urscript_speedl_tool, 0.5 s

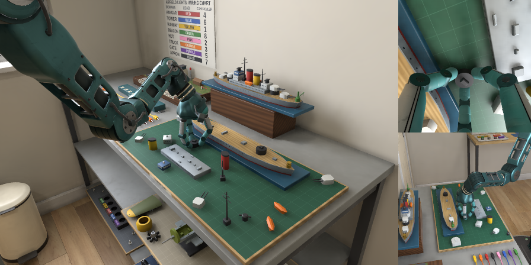R -41 462 841, 0 100 -1, -98 0 20, 26, tips 0 -22 153, 18 11 154, -19 11 154. Base. Camera 491, -2 46 89, 100 5 0

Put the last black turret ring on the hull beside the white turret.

speedl(in_tool([-0.005, -0.004, -0.024, 0.00, 0.00, 0.04]), a=5)
rq_move(237)
set_thumb([0.000, 0.003, -0.003])
set_index([-0.007, -0.003, -0.005])
set_middle([0.005, -0.003, -0.005])
set_base([0.000, 0.000, 0.000])
